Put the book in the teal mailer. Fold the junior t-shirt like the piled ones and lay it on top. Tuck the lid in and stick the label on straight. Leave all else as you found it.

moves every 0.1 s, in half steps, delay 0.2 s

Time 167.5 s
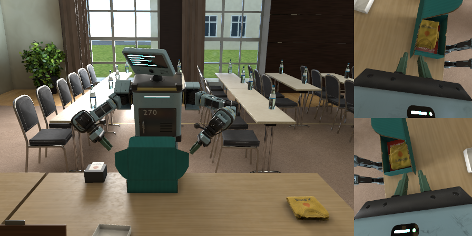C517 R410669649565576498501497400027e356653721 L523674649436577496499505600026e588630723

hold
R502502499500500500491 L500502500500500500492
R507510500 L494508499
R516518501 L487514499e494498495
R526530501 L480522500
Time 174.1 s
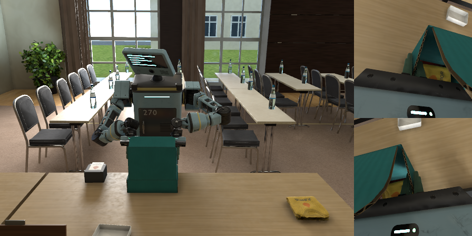C517 R433688658499575434400500502006e375683731 L503688657503574432400500495007e575639714

R503500500498508501500 L497502500499492498500
R501500502 L500502500
hold
hold
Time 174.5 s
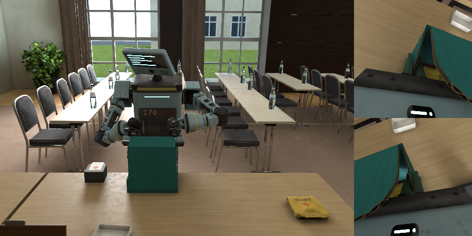C517 R434688658493574433401500511006e380684729 L502688657509573433401500486007e571640712

R500500500500500500497 L500500500500500500497
hold
hold
hold
hold
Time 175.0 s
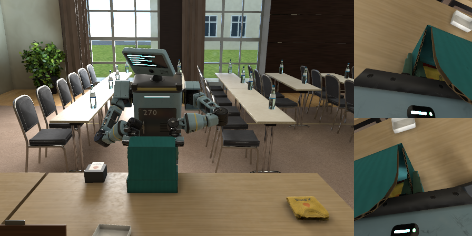C517 R434688658493574433401501511003e380684729 L502688657509574433401500486007e571640712

R500500500501500502506
hold
R500500500
hold
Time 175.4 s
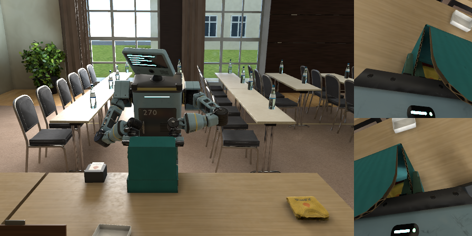C517 R434688658494574434401501510003e380684729 L502688657509574433401500487003e571640712

L503500500500498497506
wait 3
R498502504497500502500 L502502503497500500500
R499502508494502502500 L502504506494500499500e501498502
R498504511490502503500 L503504510490498500500e500502500
R498504511488502504500 L504506512487498499500
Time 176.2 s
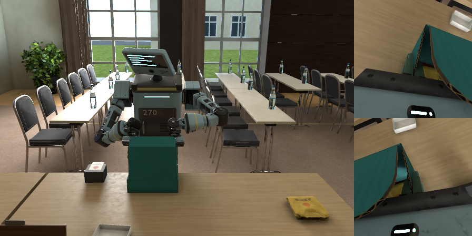C517 R434688658494573432401501510003e379685730 L502689657508573432401499487003e571640712

R498506514485502503500 L502508513487498499500
R498506514487502502500 L502508513487498499500
R498506514487502502500 L502508513487498499500
R498506514487502502500 L502508513487498499500
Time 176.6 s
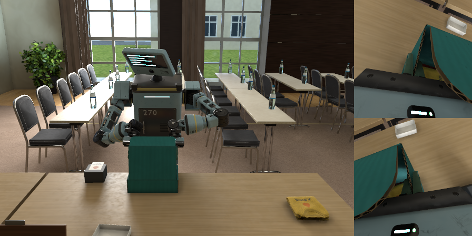C517 R434689661493566425401502511003e377687734 L502690660508565425401498487003e572642713

R498508511487502502500 L502508513487498499500
R498508511487502502500 L502508513487498499500
R497508512487500502500e486502518 L502510513487498499500
R498508514487502502500e486502518 L502510513487498499500
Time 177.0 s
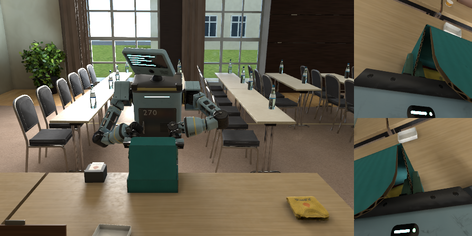C517 R434691664493557418401503510003e374689739 L502691663509557418401497488003e572645714

R499510513488502501500 L502510513487498499500
R498510511488502501500 L502510513487498499500
R499508508491502501500 L501510512490498500500
R497506507494502502500 L500508507496498501500
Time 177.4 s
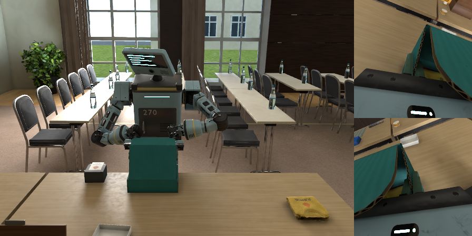C517 R434693667494548412401504510003e371690744 L502693666509547412401496488003e572649715

L501504504498498501500e495500496
R498502501 L502504503500498500500
L501502502
hold
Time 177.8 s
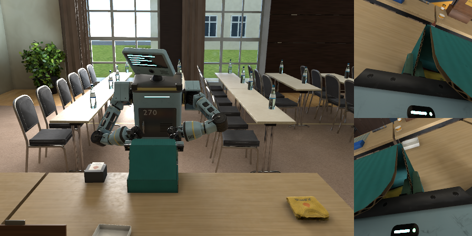C517 R434693668494544410401505509003e369691747 L502694667509543410401495488003e571651715

hold
R500504503498502501500 L501504504498498501500
R499506506496502501500 L501508509496498501500
R499510508491504501500 L501510512492498499500
R497512510488504501500 L499512513490498500500
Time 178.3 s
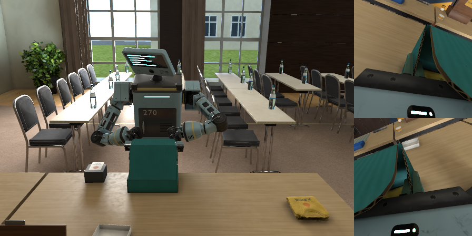C517 R434694668494542409401505509003e369691747 L502694667509541409401495488003e571651715

R497512510488502501500 L499514513488498501500
R497512510488502501500 L501512512488498501500
R497512510488502501500 L501514512488498501500
R497512510488502501500 L501514512488498501500
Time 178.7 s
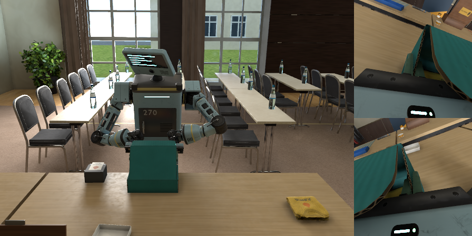C517 R434696671494533406401506509003e368693751 L502696669509532406401494488003e570655716

R499512508488502501500 L501514512490498500500e488514501
R499512508488504501500 L500514510487498499500
R497514507488504501500 L500514510487498499500
R497512507488502501500 L501514509488498501500e495526513
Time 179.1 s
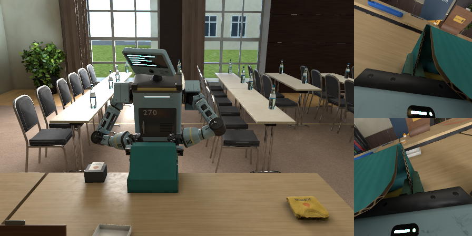C517 R434698672494524403401507508003e367694756 L502698671509523403401493489003e568659717

R497510507491502501500 L500512507491498501500e500528517
R498508504496502501500 L500508507496498501500e500522514
L501506504e501514509
L501504502500500500500
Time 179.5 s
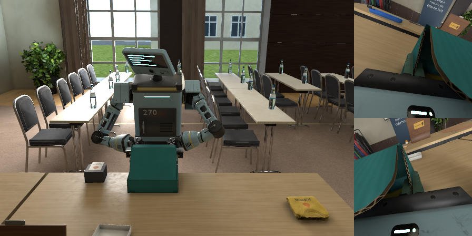C517 R434701674493513401401508508003e366694759 L502701673510513401401492489003e567663719

hold
hold
L501502504501498502525
L501502509e504512509
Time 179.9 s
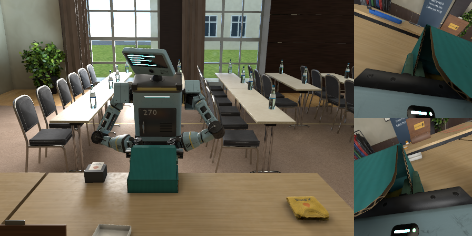C517 R434701674494513401401508507003e366694759 L502701673509512401401492490003e567665720

L501502512e506518515
L499500508e505514514
L500498503e503508508
L500500500
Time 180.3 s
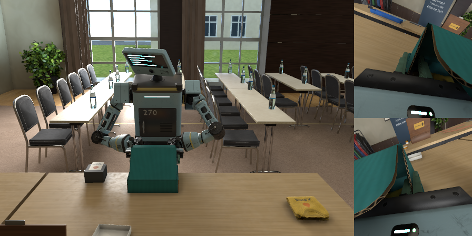C517 R434701674494513401401508507003e366695759 L502702675510513401401492489028e568667722

hold
hold
L500498510
L500496524e506514515
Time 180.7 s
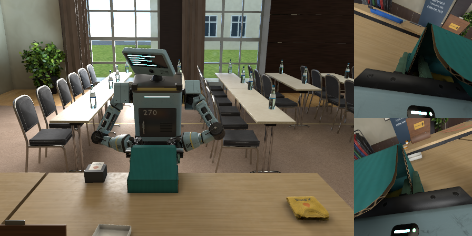C517 R434701674494513401401508507003e366695759 L502702676510513401401491489028e568668723

L502496540499502498500e513526528
L503496549499504498500e516528536
L503496552499506498500e521526539
L502494550500508500500e524522540
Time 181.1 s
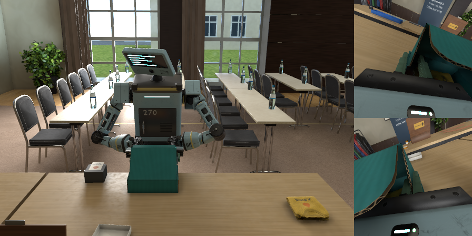C517 R434701674494513401401508507003e366695759 L502701682509512401401492490028e570671726

L502498540500508500500e522518534
L501498529498506501500e516512526
L500500514
hold
